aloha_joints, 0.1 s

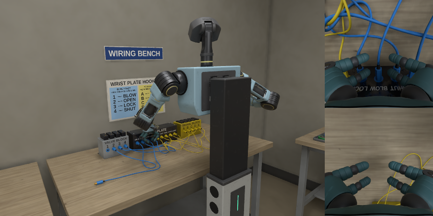R joints -46 46 27 132 52 -96 -76, 242 -391 114, -8 0 -100, -2 100 0, 35, tips 19 -25 110, 19 25 110, -19 25 109, -19 -25 109. L joints 37 11 -46 70 36 -96 -54, 487 96 50, -9 0 -100, 2 100 0, 34, tips 19 25 110, 19 -25 110, -19 -25 110, -19 26 110. Torso joints 860. Base. Camera -770 821 574, 82 -54 -19, -56 -83 -3
[0.653, 0.191, -0.800, 1.228, 0.626, -1.673, -0.947, 0.31, 0.019, 0.025, 0.110, 0.019, -0.025, 0.110, -0.019, -0.025, 0.110, -0.019, 0.026, 0.110, -0.798, 0.806, 0.479, 2.309, 0.907, -1.679, -1.333, 0.31, 0.019, -0.025, 0.110, 0.019, 0.025, 0.110, -0.019, 0.025, 0.109, -0.019, -0.025, 0.109, 0.860, 0.000, 0.000, 0.000]

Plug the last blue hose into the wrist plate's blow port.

[0.560, 0.283, -0.772, 1.512, 0.639, -1.793, -0.834, 0.31, 0.019, 0.026, 0.110, 0.019, -0.025, 0.110, -0.019, -0.027, 0.111, -0.019, 0.029, 0.111, -0.803, 0.803, 0.483, 2.313, 0.905, -1.679, -1.334, 0.31, 0.019, -0.026, 0.110, 0.019, 0.025, 0.109, -0.019, 0.026, 0.109, -0.019, -0.026, 0.110, 0.860, 0.000, 0.000, 0.000]
